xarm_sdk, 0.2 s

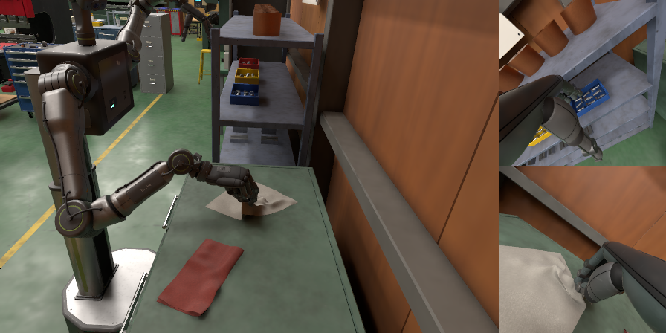R 688 -429 1131, 47 1 -88, 88 0 47, 0, tips 19 47 147, 27 56 148, 8 59 149, -12 51 67, -26 50 61. L 400 408 1497, 0 0 -100, -100 0 0, 114, tips 18 13 147, 25 -124 148, 5 -125 149, -15 -125 145, -33 -123 122. Camera 681 -1287 1707, 0 88 -47, 100 2 5
right.set_servo_cartesian([687.8, -428.6, 1131.5, 151.8, -0.1, 90.4])
right.set_gripper_position(0)
right.move_thumb(19.1, 47.0, 146.8)
right.move_index(27.3, 56.3, 147.7)
right.move_middle(8.3, 59.1, 148.8)
right.move_ring(-12.0, 51.2, 66.6)
right.move_little(-26.3, 50.0, 60.5)
left.set_servo_cartesian([400.5, 407.9, 1497.3, 179.9, 0.0, -90.1])
left.set_gripper_position(850)
left.move_thumb(17.9, 12.6, 147.0)
left.move_index(25.1, -124.1, 148.4)
left.move_middle(4.8, -124.5, 149.1)
left.move_ring(-14.9, -125.2, 144.7)
left.move_little(-33.4, -123.0, 122.4)

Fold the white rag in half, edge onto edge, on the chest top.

right.set_servo_cartesian([717.8, -448.0, 1137.4, 157.9, 0.1, 85.4])
right.move_thumb(20.5, 67.6, 138.6)
right.move_index(24.6, 48.9, 144.2)
right.move_middle(6.1, 48.4, 143.2)
right.move_ring(-12.6, 50.8, 66.3)
right.move_little(-25.9, 50.0, 60.7)
left.set_servo_cartesian([400.6, 407.8, 1497.3, 180.0, 0.0, -90.1])
